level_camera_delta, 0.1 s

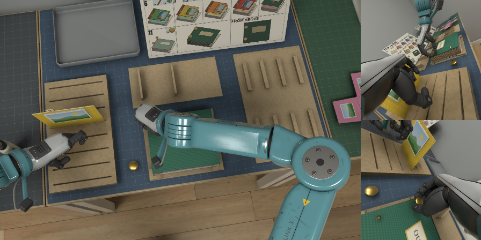R -76 922 266, 1 100 0, -71 1 70, 14, tips 16 32 124, 25 61 126, 5 62 125. L -266 898 196, 30 94 16, -67 33 -67, 27, tips 16 -18 107, 16 -77 107, 6 -43 74. Base. Camera 979, 0 95 30, 100 0 0

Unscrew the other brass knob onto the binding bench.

R500500502499468501486t501520493i497488496m500492497 L500500500500500500499t500501500i500500500m500500500 B500500500
